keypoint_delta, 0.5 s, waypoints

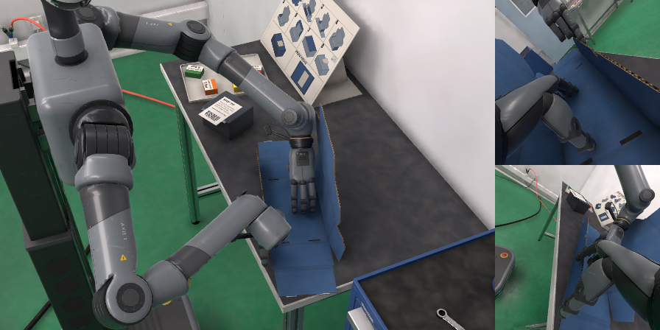R 22 1204 948, 1 100 6, 7 -6 100, 66, tips 16 -13 122, 28 95 126, 6 44 75, -13 40 67. L 110 1254 1149, 1 100 -3, -7 3 100, 96, tips 17 11 122, 29 -105 124, 6 -107 124, -18 -107 121. Base. Camera 1271, -1 70 71, 100 2 0

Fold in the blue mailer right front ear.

R477510478498500496499500505t500500500i501509498m500500500r500500501 L500506501500500489499501511t500496501i500498499m500502501r501501499 B500500500
